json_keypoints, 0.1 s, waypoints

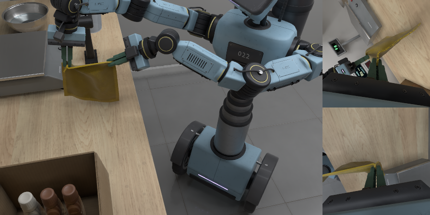R 576 -454 361, 18 -8 -98, 67 -72 18, 5. L 492 -333 358, 44 -79 -43, 42 61 -68, 3. Camera 1127 262 981, -61 -38 -70, -54 84 1
{"right": {"points": [554.3, -444.3, 478.3, 568.0, -444.9, 358.5, 584.5, -462.6, 363.0]}, "left": {"points": [439.4, -238.7, 410.2, 497.1, -326.0, 350.4, 487.5, -339.9, 365.8]}}

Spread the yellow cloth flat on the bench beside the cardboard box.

{"right": {"points": [575.6, -425.4, 447.8, 589.2, -426.3, 327.9, 605.9, -444.0, 332.5]}, "left": {"points": [461.6, -222.8, 379.4, 518.7, -311.0, 320.7, 510.4, -323.2, 334.2]}}
